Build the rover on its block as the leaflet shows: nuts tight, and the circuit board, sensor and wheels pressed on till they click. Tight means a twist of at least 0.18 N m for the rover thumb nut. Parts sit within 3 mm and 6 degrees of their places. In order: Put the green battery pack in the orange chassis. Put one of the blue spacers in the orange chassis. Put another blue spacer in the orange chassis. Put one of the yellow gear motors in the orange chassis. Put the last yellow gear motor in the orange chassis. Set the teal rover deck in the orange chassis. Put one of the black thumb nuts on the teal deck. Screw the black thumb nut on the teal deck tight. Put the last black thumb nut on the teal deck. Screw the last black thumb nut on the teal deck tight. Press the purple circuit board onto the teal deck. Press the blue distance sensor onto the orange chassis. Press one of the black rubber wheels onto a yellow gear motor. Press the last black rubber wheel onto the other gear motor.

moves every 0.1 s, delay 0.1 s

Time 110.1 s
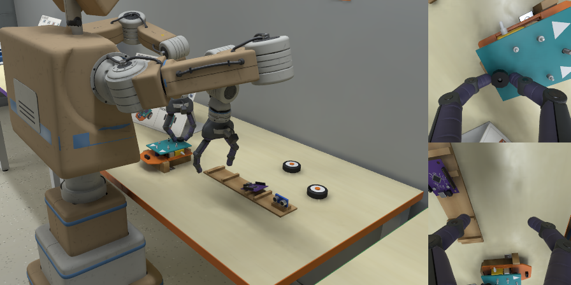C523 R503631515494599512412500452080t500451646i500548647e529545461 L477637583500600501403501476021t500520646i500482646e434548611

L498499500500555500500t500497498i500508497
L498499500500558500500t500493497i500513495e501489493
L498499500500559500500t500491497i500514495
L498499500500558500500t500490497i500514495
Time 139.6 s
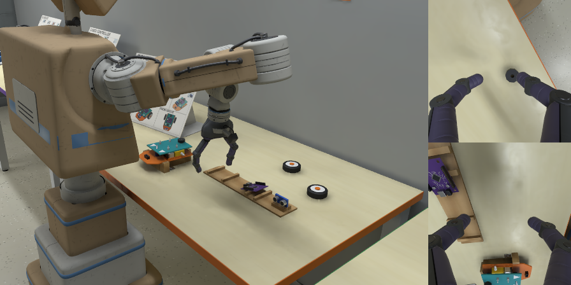C523 R503631516494599512412500452080t500451646i500548647e529545461 L384642627508598481402504481045t500531646i500469647e327564633

L488510504500490503500e494496496
L496506502
L499502500
hold
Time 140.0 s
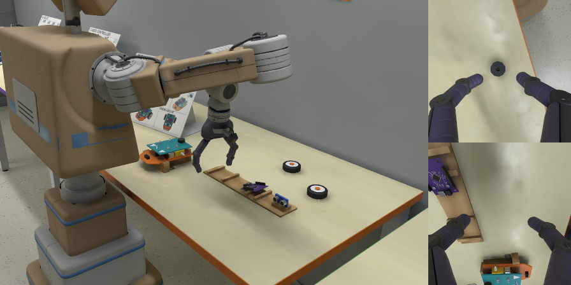C523 R503631516494599512412500452080t500451646i500548647e529545461 L378645629507598481406500465045t500531646i500469647e324563631

hold
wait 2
L501498498
hold
hold
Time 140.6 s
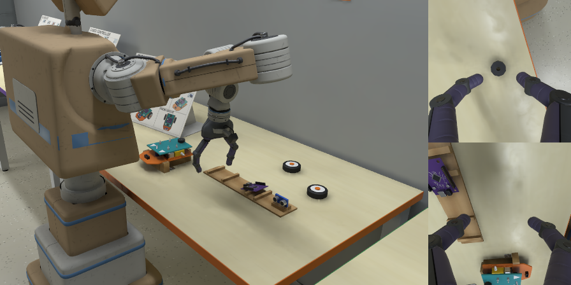C523 R503631516494599512412500452080t500451646i500548647e529545461 L379646629507598481406500465045t500531646i500469647e324563631

L501500498
L501507497500499499500
L502514495
L502516495
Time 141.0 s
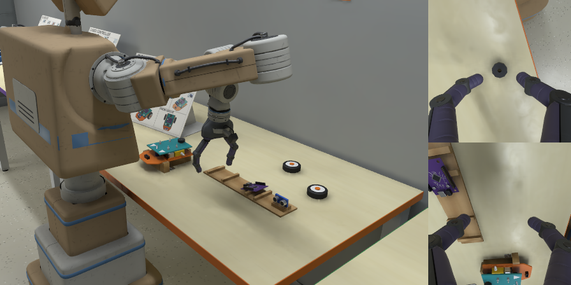C523 R503631516494599512412500452080t500451646i500548647e529545461 L379647629507598481406500465045t500531646i500469647e324563631

L501514496t500494500i500506500
L500508497t500488500i500512500
Lt500488500i500512500
Lt500488500i500512500
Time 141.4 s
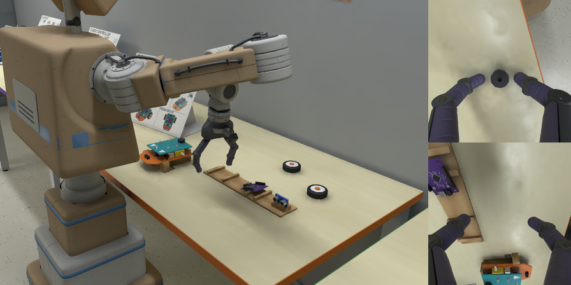C523 R503631516494599512412500452080t500451646i500548647e529545461 L380653628508598481406501465035t500526646i500474647e325563632

Lt500498499i500503499
Lt500496498i500507497
L500498500t500496498i500508497
L500485500t500496499i500505498
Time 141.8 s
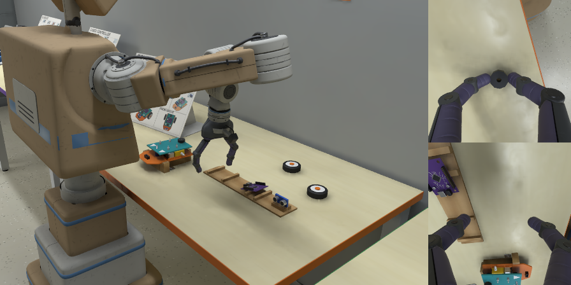C523 R503631516494599512412500452080t500451646i500548647e529545461 L380653628508598481406501465021t500519646i500481646e325563632

L502473498t500497499i500504499
L513472490500502500500
L528476481500506501500
L541483473500509501500i500505499
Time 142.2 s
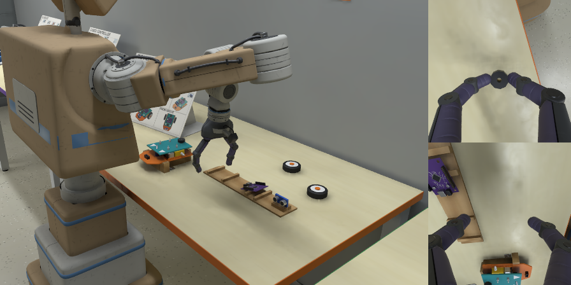C523 R503631516494599512412500452080t500451646i500548647e529545461 L382645626508598482406501465021t500519646i500481646e325563632

L550487469500510500500t500496499i500506499
L553488465500511500500t500495499i500507498e574487531
L554488464500512500500e582480524
L554487464500512500500i500508497e585478513
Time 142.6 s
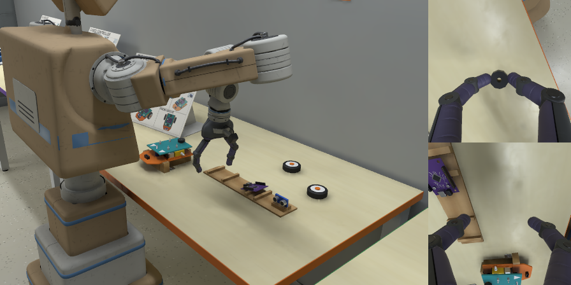C523 R503631516494599512412500452080t500451646i500548647e529545461 L402639614504598481402500479021t500518646i500481646e350559645

L553488464500511499500t500495498e581483500
L553488464499511499500
L553489464499511499500
L553488464499511499500i500506499
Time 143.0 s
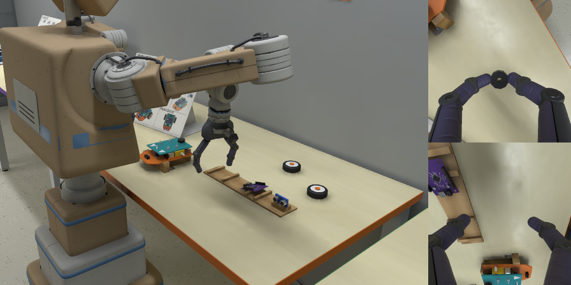C523 R503631516494599512412500452080t500451646i500548647e529545461 L421635601501598482400500494020t500518646i500482646e385551646

L551489464500511499500t500496499i500505499
L550489462500511499500t500495499i500506499e557490466
L545490461499511499500i500508498e549490463
L534492460499510499500t500494498i500509497
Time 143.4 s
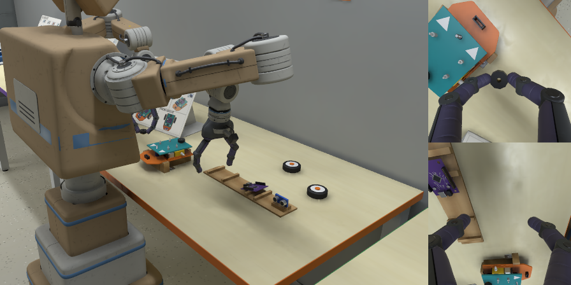C523 R503631516494599512412500452080t500451646i500548647e529545461 L447630583497598481401500512020t500518646i500481647e412547634

L522496463500508499500
L511505476500505499500
L504513489t500496499i500506498
L500511497t500497499i500505498
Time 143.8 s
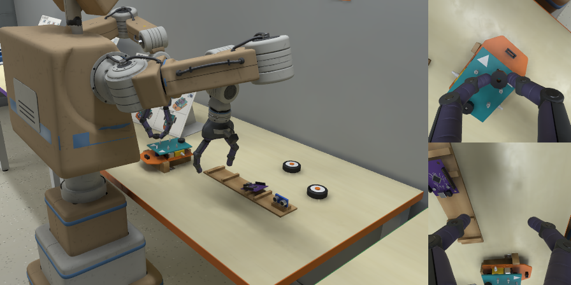C523 R503631515494599512412500452080t500451646i500548647e529545461 L458630568495598481403499524020t500518646i500481647e427546621

hold
L498499501500500499500
Li500505499
hold
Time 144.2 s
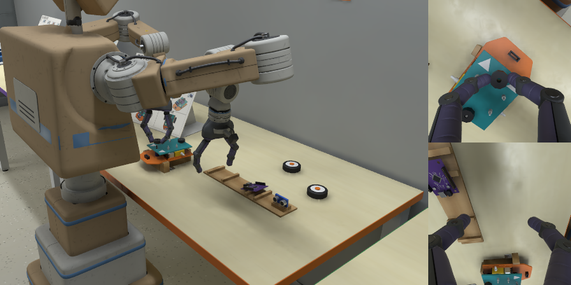C523 R503631515494599512412500452080t500451646i500548647e529545461 L458633568495598481403500525021t500518646i500481646e427549621

L499499500
hold
L498499501
hold
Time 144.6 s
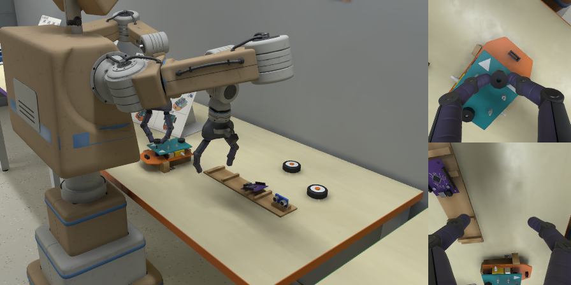C523 R503631515494599512412500452080t500451646i500548647e529545461 L458633568496598481403500524021t500518646i500481647e427549621

L498500501
hold
hold
hold
L498500500500502500500
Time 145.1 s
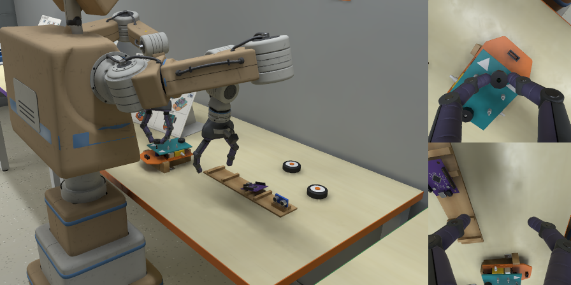C523 R503631515494599512412500452080t500451646i500548647e529545461 L458633568496598481403500524021t500518646i500481647e427549621

L498502500499506500500
L498504500499506500500
L498504500500503500500
L499505500
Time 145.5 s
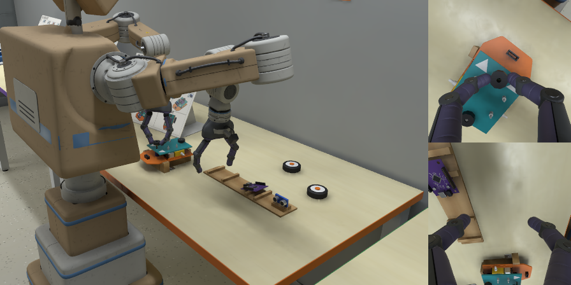C523 R503631515494599512412500452080t500451646i500548647e529545461 L458635568494598481405500530021t500518646i500481647e427550621

L499505500
L499504500
hold
L499499500
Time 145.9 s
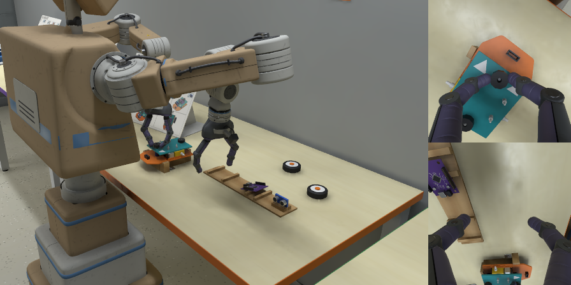C523 R503631515494599512412500452080t500451646i500548647e529545461 L458637568494598481405500531020t500519646i500481647e428551621

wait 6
Lt500498499i500502499
Lt500501500i500499500
Lt500502500i500497500
Lt500504500i500496500
Lt500504500i500496500
Li500497500
Lt500502500
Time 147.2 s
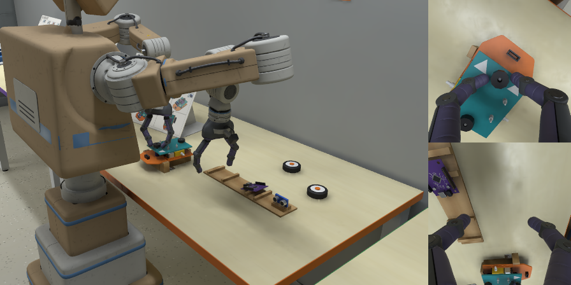C523 R503631515494599512412500452080t500451646i500548647e529545461 L458637568494598481405500531030t500524646i500477647e428551621

hold
L498498500504499498500
L498497499510496496500
L498496498513495496500e512482478
L498496499513495497500e512479475
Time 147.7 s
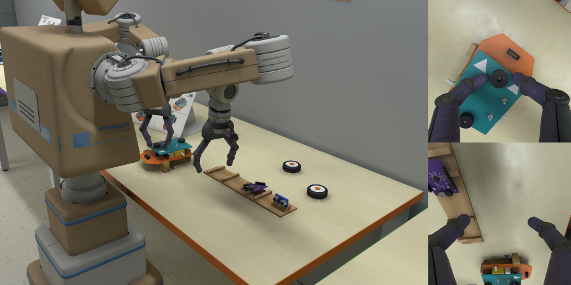C523 R503631516494599512412500452080t500451646i500548647e529545461 L458636568497599487404501529032t500525646i500476647e430550618

L498498500509497498500
L499501500
hold
hold
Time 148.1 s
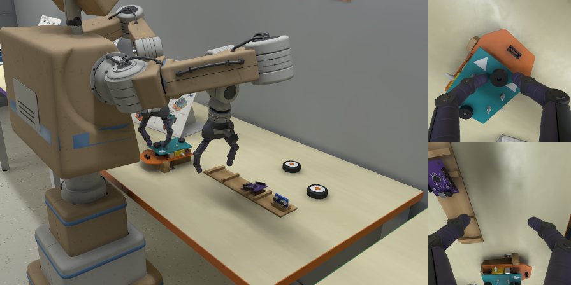C523 R503631515494599512412500452080t500451646i500548647e529545461 L458636568501600500403500524032t500525646i500476647e433544611

hold
Lt500499500i500501500
L498499499500501500500t500489500i500511500
L498499499500503500500t500496499i500505499
L498499500500508500500t500497500i500504500
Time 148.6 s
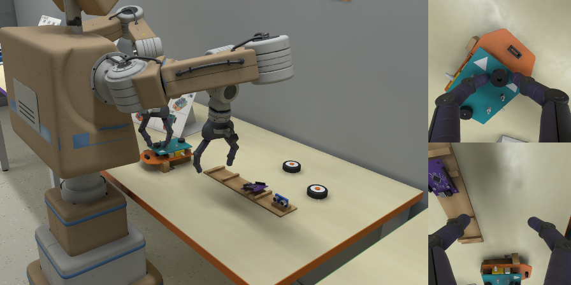C523 R503631515494599512412500452080t500451646i500548647e529545461 L458636568500600500403500525026t500522646i500479647e433545611

L498499500500516500500t500497499i500504499
L499499500500532500500t500493498i500510497
L499499500500548500500t500490496i500515494
L499499500500555500500i500515494e500490495
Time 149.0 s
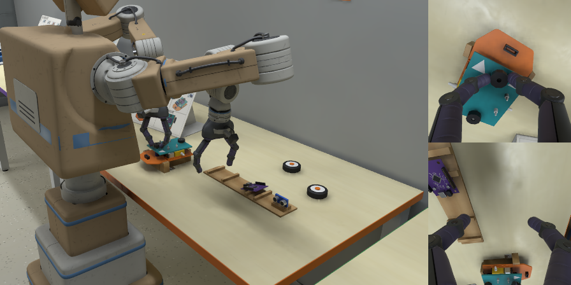C523 R503631515494599512412500452080t500451646i500548647e529545461 L458637567500600500413500549020t500518646i500481647e433544610

L498499500500556500500t500490497
L498499500500555500500
L499499500500557500500i500514495
L499499500499556500500e499490495
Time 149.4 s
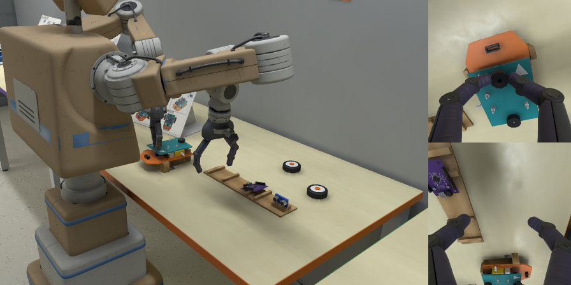C523 R503631515494599512412500452080t500451646i500548647e529545461 L457637567500600500475500597019t500518646i500482646e433540608

L499499500499557500500
L498499500500556500500
L498499500500557500500
L498499500500556500500
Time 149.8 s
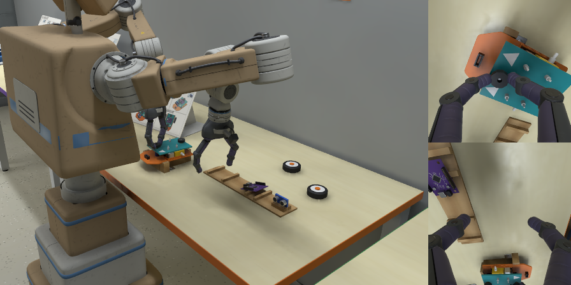C523 R503631515494599512412500452080t500451646i500548647e529545461 L456637567500600499555501584019t500518646i500483646e433536606

L499499500500557499500e499490493
L498499500500556499500
L498499500500556500500
L498499500500556501500
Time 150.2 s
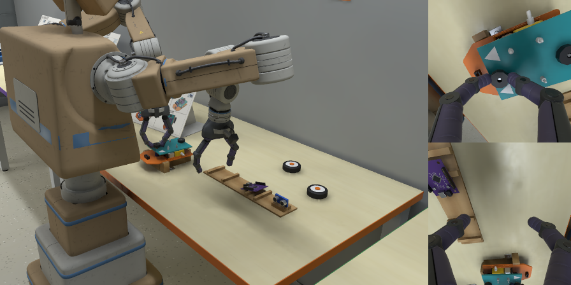C523 R503631515494599512412500452080t500451646i500548647e529545461 L456637568500600500599500516019t500518646i500483646e433532603

L498499500500556500500e499491492
L498499500500557500500
L498499500500555500500
L499499500499556500500e500500499
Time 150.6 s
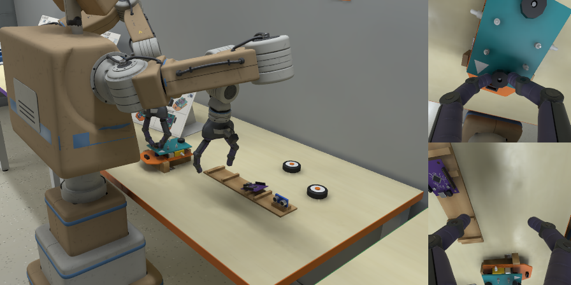C523 R503631515494599512412500452080t500451646i500548647e529545461 L456637569500600500585501447019t500518646i500483646e432528600

L499499500499557500500
L499499500500556500500e500499499
L498499500500556500500e501502502
L499499500500556500500
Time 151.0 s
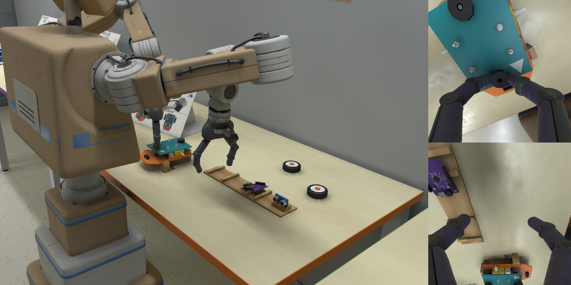C523 R503631515494599512412500452080t500451646i500548647e529545461 L457637569499600500509500400019t500518646i500483646e432527599

L499499501500556499500e500503503
L498499501500556499500
L498499501500553500500t500492497i500510497
L499499501500535500500t500497499i500504499
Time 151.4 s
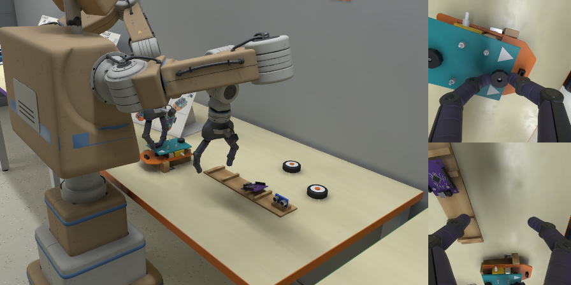C523 R503631515494599512412500452080t500451646i500548647e529545461 L457637569500600501441501419019t500518646i500482646e432528600

Lt500501500i500499500
L499499501500495500500t500503500i500497500
L499498501500482500500t500505500i500495500
L499497500500465500500t500505500i500495500
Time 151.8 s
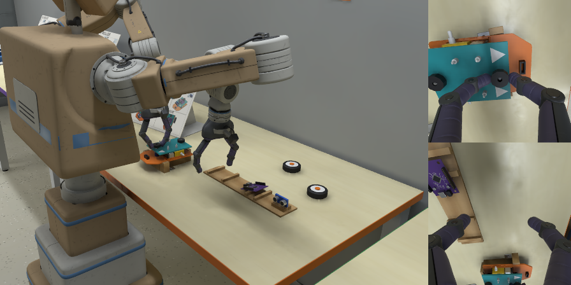C523 R503631515494599512412500452080t500451646i500548647e529545461 L458637569500600500416500446023t500520646i500481647e432527599

L499497499500450500500
L498498500500442500500
L498499500500442500500
L499499500500442500500
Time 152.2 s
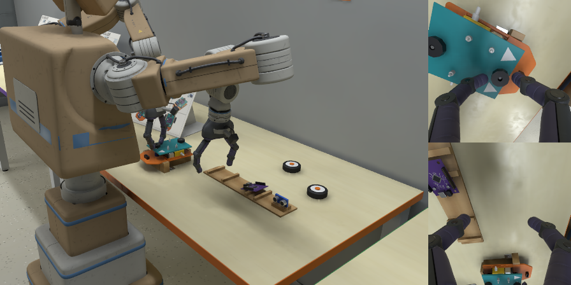C523 R503631515494599512412500452080t500451646i500548647e529545461 L457636569500600500466500406032t500525646i500476647e432530602

L499499500501442500500e502508504
L498499499501443500500
L498499499500443500500
L499499500500441500500
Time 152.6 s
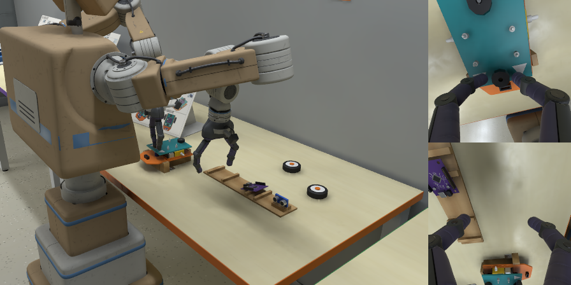C523 R503631515494599512412500452080t500451646i500548647e529545461 L456636569499600500547501412033t500525646i500476647e433533604

L499499501500442500500
L499499500501443500500e502508503
L498499500501442500500
L498499499500442500500
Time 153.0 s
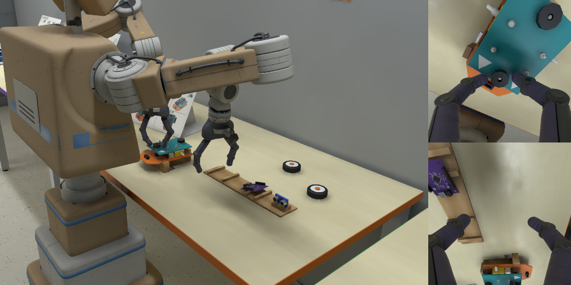C523 R503631515494599512412500452080t500451646i500548647e529545461 L456636568499600500598501479033t500525646i500476647e433538607

L498499500500442500500
L499498500500442500500e500507504
L499499500500443500500
L499499500500443500500
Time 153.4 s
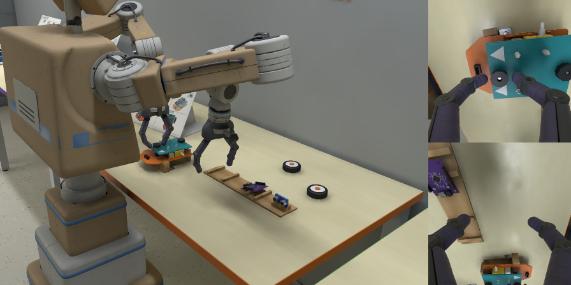C523 R503631515494599512412500452080t500451646i500548647e529545461 L456636567499600499580501560033t500525646i500476647e433541609

L498499500501442500500e500501502
L498499500501442500500e500496499
L499499500500442500500
L499499500500443500500e500503502
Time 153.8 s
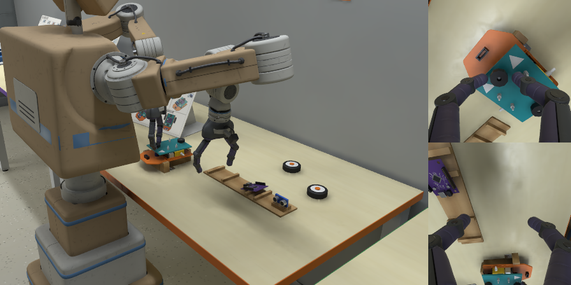C523 R503631515494599512412500452080t500451646i500548647e529545461 L457636567500600500507500600033t500525646i500476647e433542610

L499499500500442500500e500499500
L498499500500443500500
L498500500500443500500e500506503
L498501500500441500500e500499500
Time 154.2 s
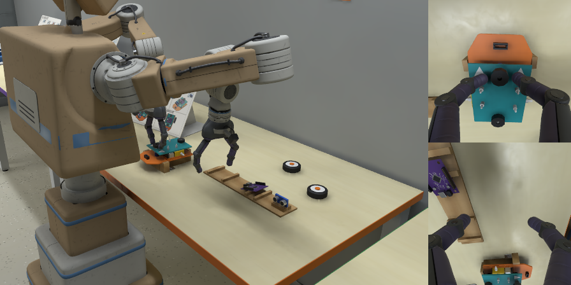C523 R503631515494599512412500452080t500451646i500548647e529545461 L457636567500600500438500579033t500525646i500476647e433543610

L499500500500446499500
L499499500500465499500
L498500501500486500500
hold
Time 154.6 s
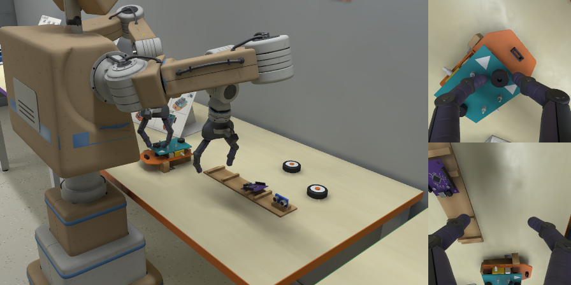C523 R503631515494599512412500452080t500451646i500548647e529545461 L458637568501600500400501508033t500525646i500476647e433544610

L499499500
hold
Lt500494500i500506500
L498498499500502500500t500498500i500502500
L498498499500503500500t500495498i500507498
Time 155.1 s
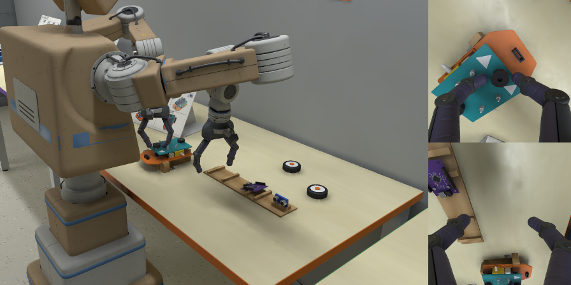C523 R503631515494599512412500452080t500451646i500548647e529545461 L458637568500600500400500506030t500524646i500477647e433544610

L498499499500508500500t500494500i500505500
L499499500500516500500t500496500e499494500
L499499500500533500500t500501500i500501500
L499499500500549499500t500498498i500507497
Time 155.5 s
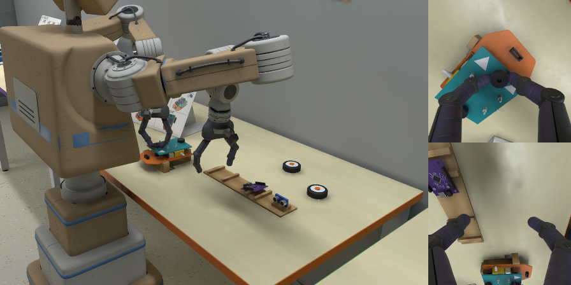C523 R503631515494599512412500452080t500451646i500548647e529545461 L458637568500600500402500518021t500519646i500481647e433543610

L498499500500557500500t500493497i500512495
L498499501500558500500t500491497i500513495e499491497
L498499501500559500500t500491497i500513495
L499499500500559500500
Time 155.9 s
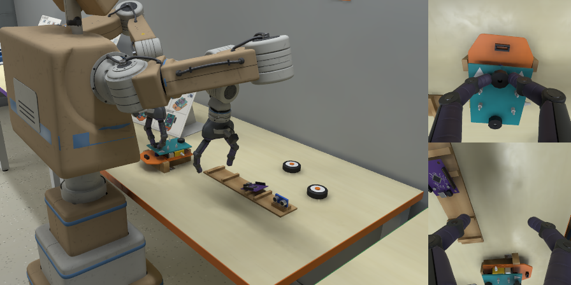C523 R503631515494599512412500452080t500451646i500548647e529545461 L457637567500600500442500581020t500519645i500482646e433540608

L499499500500559500500e499489495
L499498500500558500500
L499498500500557500500
L499498500500557500500
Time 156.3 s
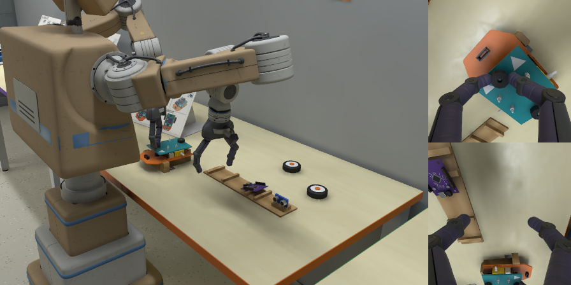C523 R503631515494599512412500452080t500451646i500548647e529545461 L456637567500600500525500597019t500519645i500483646e433536606

L499498500500558500500e499490493
L499498500500558500500
L498498499500558500500
L498499499499558500500e499491493
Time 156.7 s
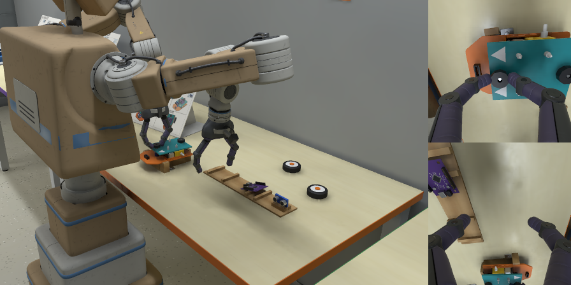C523 R503631515494599512412500452080t500451646i500548647e529545461 L456637567499600500589500546019t500519645i500482646e433532603

L499499500499558500500
L499498500500559500500
L499498500500557499500
L499499500500557499500e500499500
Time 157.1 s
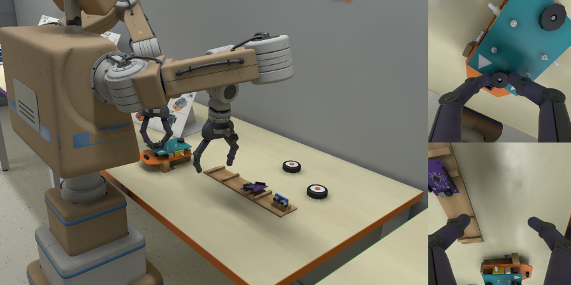C523 R503631515494599512412500452080t500451646i500548647e529545461 L455637568499600500593501462019t500518645i500482646e432528600

L499499500500559500500
L499499500500559500500e500503503
L498499500500559500500
L498499500500557500500e500501502
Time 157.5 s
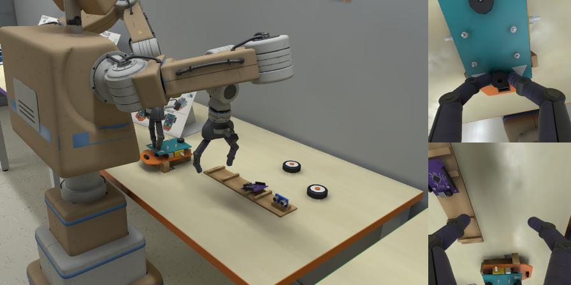C523 R503631515494599512412500452080t500451646i500548647e529545461 L456637569499600501532501405019t500518645i500482646e432528599

L499499500500558500500
L499499500500558500500
L499498501500558500500
L499498501500555500500t500494498i500510497
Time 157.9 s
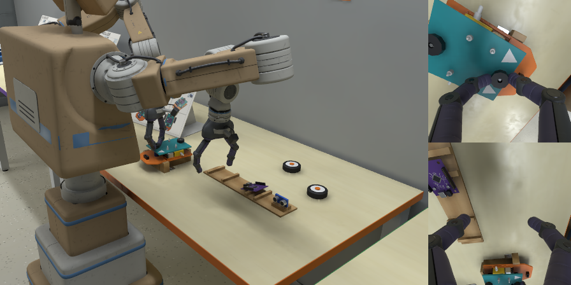C523 R503631515494599512412500452080t500451646i500548647e529545461 L457637569500600501451501413019t500519645i500483646e432527598

L498499501500536500500t500498499i500503499
Lt500501500i500499500
L498498501500494500500t500503500i500497500
L499497501500481500500t500503500i500497500
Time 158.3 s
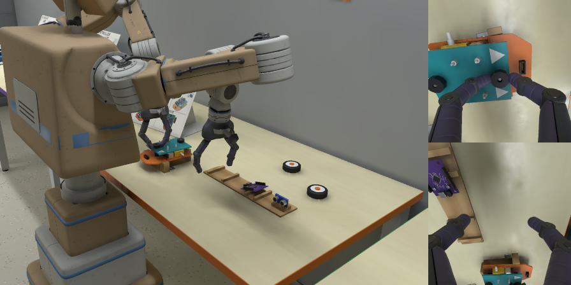C523 R503631515494599512412500452080t500451646i500548647e529545461 L457637568500600501413501450022t500520645i500481646e432525596

L499497500499465500500
L499497499500450500500t500502500i500497500
L499498499500444500500
L499499499500442499500i500498500
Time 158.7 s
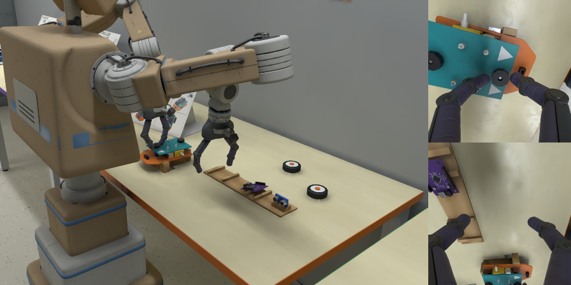C523 R503631515494599512412500452080t500451646i500548647e529545461 L457636569500600500446500416028t500523645i500478646e432527599

L499499500500441499500t500501501
L498499500500442500500
L498499500500442500500e502508503
L499499500501443500500
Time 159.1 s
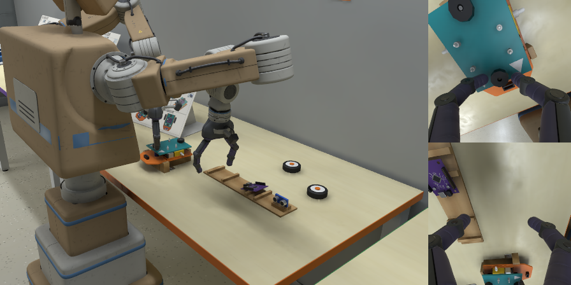C523 R503631515494599512412500452080t500451646i500548647e529545461 L456636569500600500529500404031t500524646i500477646e432531603

L499499500500442500500
L499499500500443500500
L498499500500442500500
L498499500500442500500
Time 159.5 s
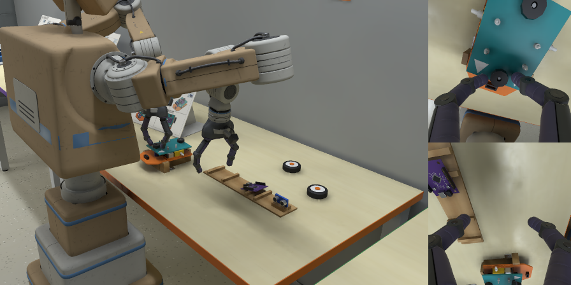C523 R503631515494599512412500452080t500451646i500548647e529545461 L456636568499600500591500458031t500524646i500476646e433535605

L498499500500442500500e501508504
L499499500500442500500
L499499500500441500500
L499499501500442500500
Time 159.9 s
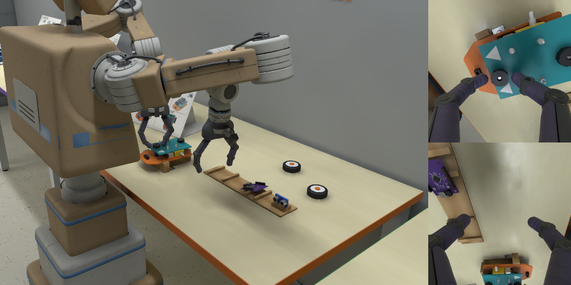C523 R503631515494599512412500452080t500451646i500548647e529545461 L455636567500600499591500541031t500524646i500476646e433538608

L499499501500441500500
L498499500500441500500e500507504
L498499499500442500500
L499499499500442500500e500501501
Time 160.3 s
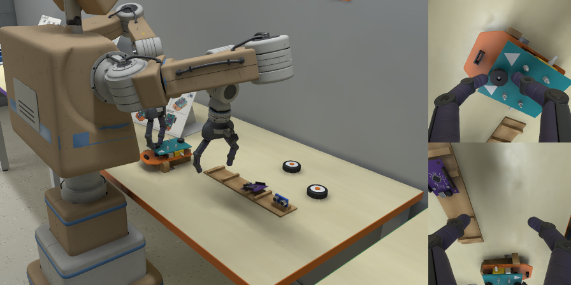C523 R503631515494599512412500452080t500451646i500548647e529545461 L456636567500600499529501596031t500524646i500476646e433543610

L499499500500441500500e500499499
L499498501500442500500
L498499500500443500500e500500500
L498500500500441500500e500498500
